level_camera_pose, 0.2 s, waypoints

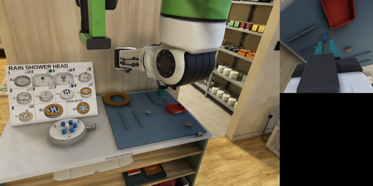R 167 535 991, 0 100 0, 8 -1 -100, 25. Base. Camera 1463, 3 47 88, 100 -7 0
R542634498500600500508499400025 B500500500

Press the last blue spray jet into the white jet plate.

R543637499500600500508500400025 B499500500
